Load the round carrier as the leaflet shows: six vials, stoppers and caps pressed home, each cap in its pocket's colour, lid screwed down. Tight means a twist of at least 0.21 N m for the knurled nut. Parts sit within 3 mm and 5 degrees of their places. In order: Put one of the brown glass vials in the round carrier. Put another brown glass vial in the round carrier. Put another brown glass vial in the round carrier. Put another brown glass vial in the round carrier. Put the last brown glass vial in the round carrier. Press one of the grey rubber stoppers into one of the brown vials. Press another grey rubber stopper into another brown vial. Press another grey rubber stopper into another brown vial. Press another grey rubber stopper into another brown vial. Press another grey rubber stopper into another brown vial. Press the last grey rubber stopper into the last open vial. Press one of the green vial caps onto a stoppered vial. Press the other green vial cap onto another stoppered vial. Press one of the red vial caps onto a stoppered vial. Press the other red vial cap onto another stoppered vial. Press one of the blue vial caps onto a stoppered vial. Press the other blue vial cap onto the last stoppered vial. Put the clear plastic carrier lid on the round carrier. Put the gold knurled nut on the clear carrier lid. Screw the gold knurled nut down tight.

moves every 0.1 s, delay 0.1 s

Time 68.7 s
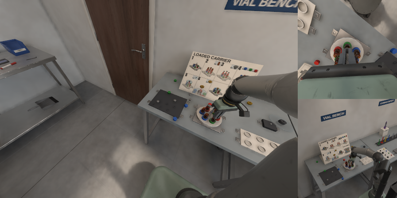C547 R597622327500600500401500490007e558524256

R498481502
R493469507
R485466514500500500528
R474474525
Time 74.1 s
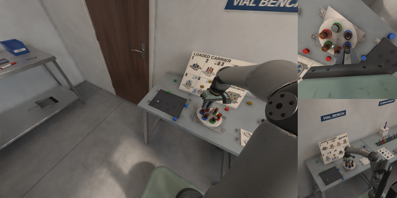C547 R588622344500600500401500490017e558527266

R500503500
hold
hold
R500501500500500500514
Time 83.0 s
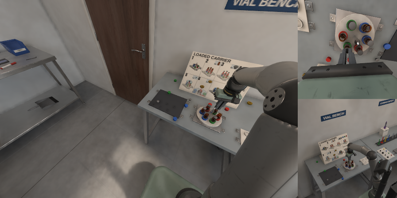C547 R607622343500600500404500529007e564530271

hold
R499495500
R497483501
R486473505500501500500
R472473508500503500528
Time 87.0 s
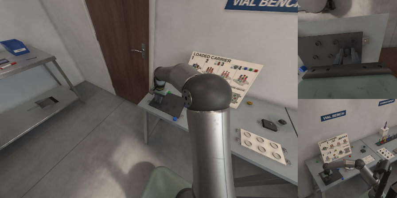C547 R518636371500600500415500552017e533541290

hold
R501498500
R503490499500500500492
R507482496
R517480490
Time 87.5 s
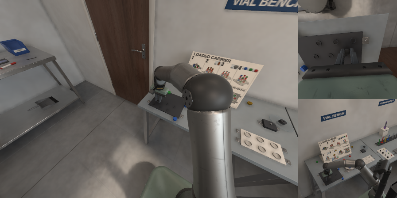C547 R519634371500600500415500552017e534540289

R528483485
R536483481
R540484479
R542485478
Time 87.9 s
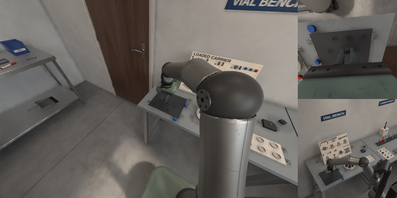C547 R530626365500600500415500552017e539534281

R542487477
R542488477
R543489477
R543490477
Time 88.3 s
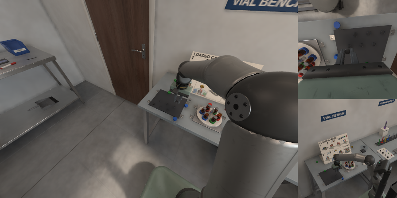C547 R549620354500600500415500552017e545528270

R542491477
R543493478
R543494478
R541496478
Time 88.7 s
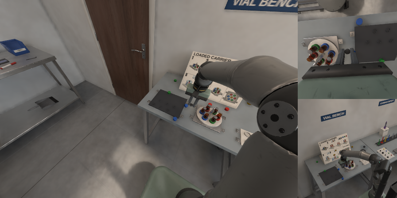C547 R568616344500600500415500552017e550525261

R539499479
R532502483
R524504487
R513503493
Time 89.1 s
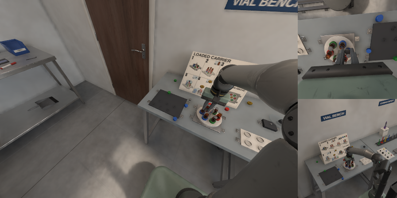C547 R585615335500600500415500552017e553524257

hold
hold
hold
hold
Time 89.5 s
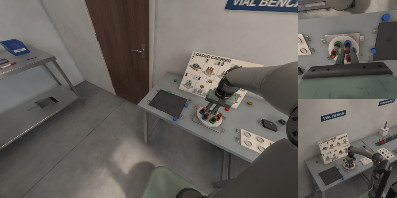C547 R588616333500600500415500552017e553524256

R499506500
R499511500
R499510500
R500508500
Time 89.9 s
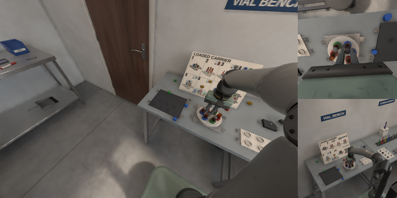C547 R588619333500600499415500552017e554524257

R500507500
R500507500
R500506500
R500505500
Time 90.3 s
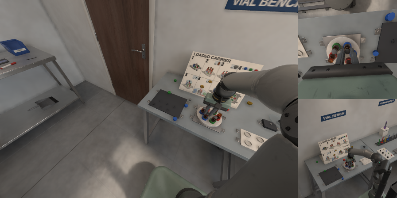C547 R588622333500600500415500552017e554524259

hold
hold
hold
R500501500500500500514
R500501500500500500509
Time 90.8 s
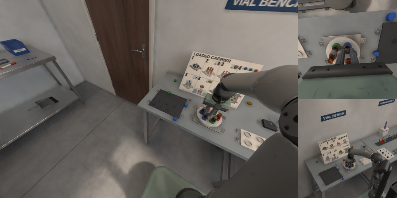C547 R588623333500600500415500552017e554524259

hold
hold
R500498500
R500493500
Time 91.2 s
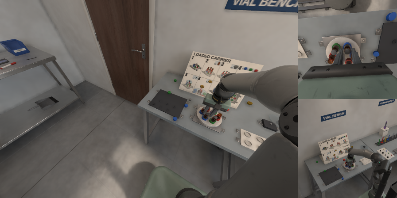C547 R588623333500600500415500552026e554524259

R500492500500500500482
hold
hold
hold
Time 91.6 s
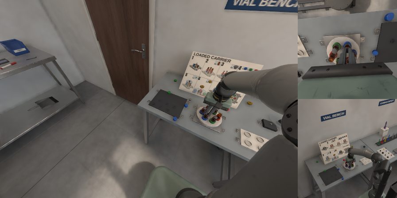C547 R588621333500600500415500552007e554524258

R500501500
R500503500
R500506500
R500507500
R500507500
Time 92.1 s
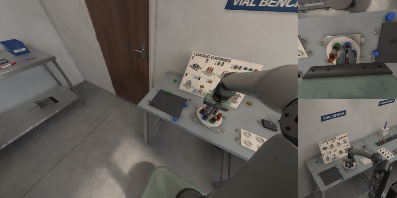C547 R588622333500600500415500552007e554524259

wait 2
R500496501
R499486505500501500500
R496483520500506500500
R493488537500511500528
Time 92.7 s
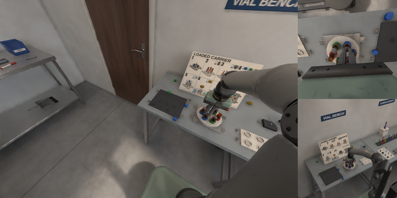C547 R588619334500600500415500553007e554524258

R491497547500514500500
R490502550500514500500
R490509551500514500500
R491516550501515500500e496523543
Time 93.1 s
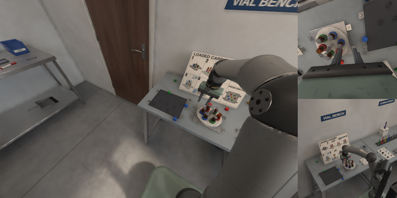C547 R584616353500600499427500568035e555530273

R492523543501514500500
R493529536501513500500
R496530525501513500500
R497526515501511500500
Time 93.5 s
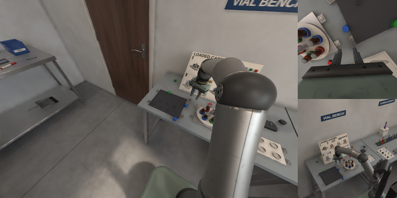C547 R580626372500600499444501583035e553541291

R499515507501506500500
hold
hold
hold
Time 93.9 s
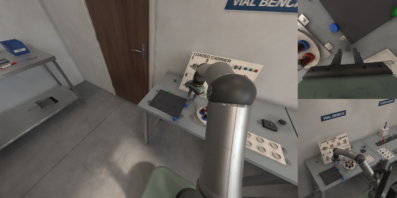C547 R580634377500600500453500588035e553545296

hold
R500507500
R500513501
R500510501
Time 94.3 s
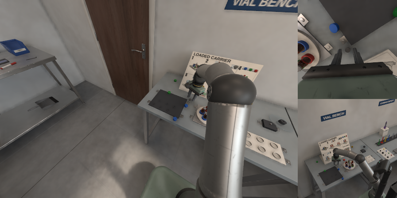C547 R580636377500600500452500588035e553545296

hold
hold
hold
R500500500500500500475
hold
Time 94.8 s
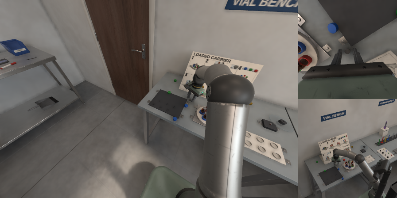C547 R580637377500600500452500588035e553546297

hold
hold
R503495500
R507486500
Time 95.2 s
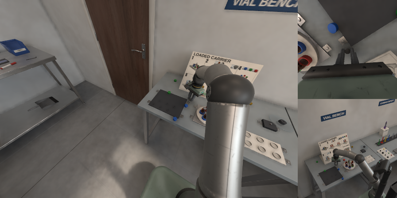C547 R580637377500600500452500588017e553546297

R516479497
R527477491
R534476483
R536474475
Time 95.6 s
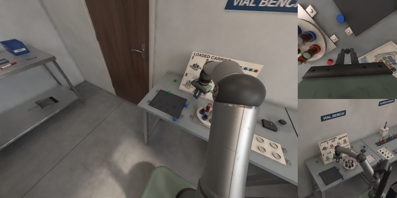C547 R589628374500600500452500588017e556544294

R536475468
R534477464
R531479461
R527481456
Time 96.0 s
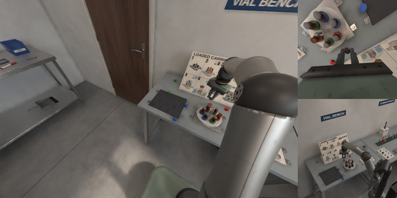C547 R604617359500600501452499588017e561537284

R519487453
R509495453
R498503460
R488509470
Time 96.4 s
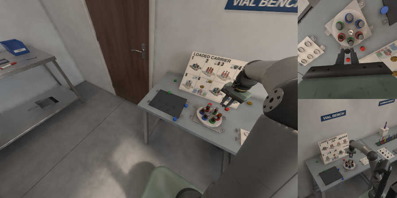C547 R611613339500600501452499588017e561529269

R487510483
R494505494499500500500
hold
hold
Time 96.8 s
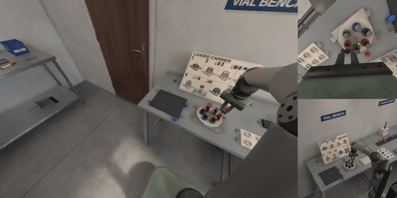C547 R607616332500600500452500588017e558526263

hold
R500505500
R499510500
R499511501
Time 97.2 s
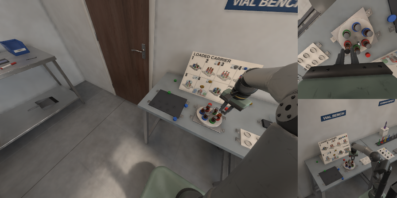C547 R607617332500600500452500588017e558526263

R500509500
R500507500
R500506500
R500506500
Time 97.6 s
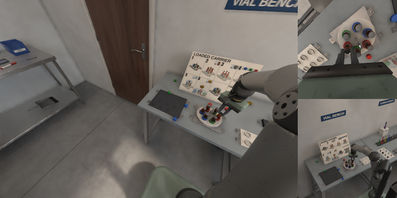C547 R607621332500600500452500588017e559527264

R500505500
hold
hold
R500501500500500500515
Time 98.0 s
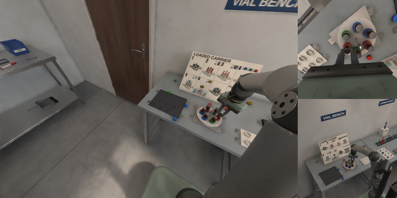C547 R607623332500600500452500588017e559527265

R500501500500500500509
R500500500
R500496500
R500493500500500500482
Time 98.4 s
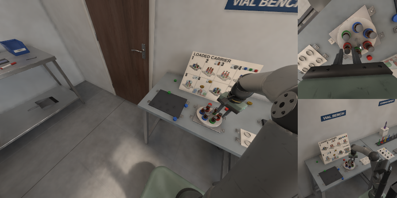C547 R607623332500600500452500588026e559527265

R500495500
hold
hold
hold
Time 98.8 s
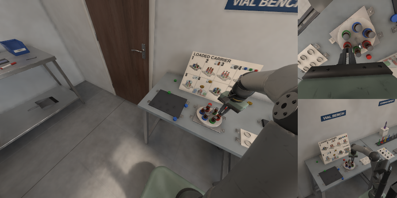C547 R607621332500600500452500588007e559527264

R500502500
R500504500
R500506500
R500507500
R500507500
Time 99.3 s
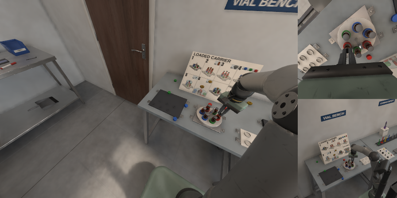C547 R607622332500600500452500588007e559527265

R500506500500500500500
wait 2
R500496500
R499484500
R495471504
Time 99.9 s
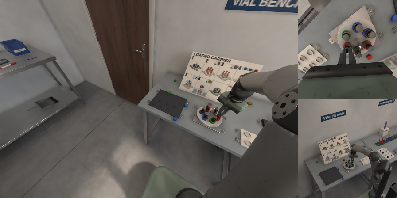C547 R607621332500600500452500588007e559527264

R489465510500500500533
R480470520
R472478528
R466488533
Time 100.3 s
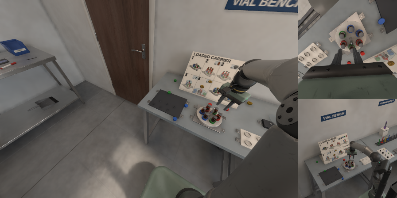C547 R602608337500600500452500588040e557526262

R464495534
R464501535
R464505535
R465507534
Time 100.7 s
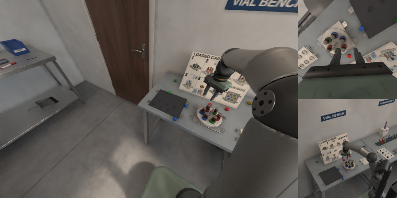C547 R586605353500600500452500588040e554528270

R465509534
R465512534
R465514534
R465515533e486518527
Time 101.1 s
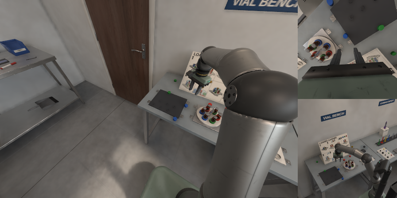C547 R570609368500600500452500588040e550534281

R466516532
R467519532
R469521531
R470523529
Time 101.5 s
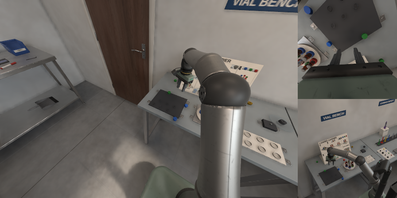C547 R555616383500600500452500588040e545543294

R473524526
R481524519
R488521512
R494512505
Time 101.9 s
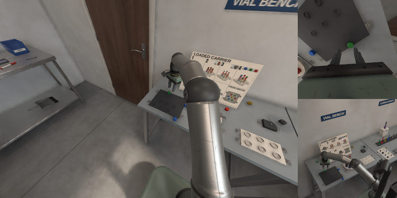C547 R544627394500600499452501588040e541554305

R498504502
hold
hold
R501508500
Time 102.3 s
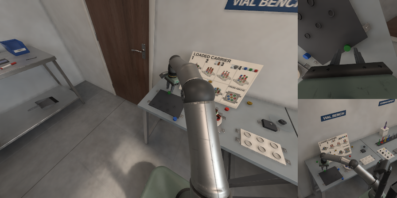C547 R542630396500600500452500588040e540556306

R501516500
R500515500
R500509500
R500504500
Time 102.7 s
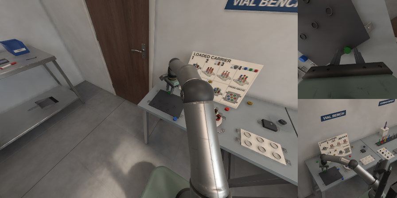C547 R542635396500600500452500588040e540557307

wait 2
R500500500
hold
R500500500500500500476
hold
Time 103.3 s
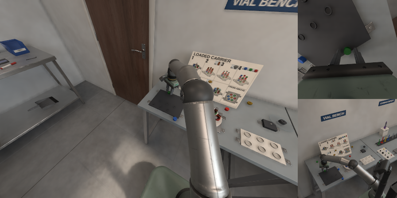C547 R542636396500600500452500588040e540557307

hold
hold
R502495499
R504486497500500500491
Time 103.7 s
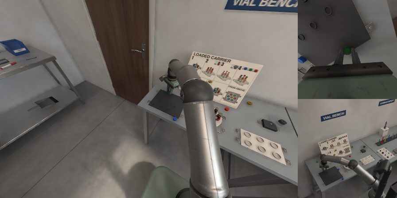C547 R542636396500600500452500588023e540557307

R511480491
R522480483
R531482476
R535483471
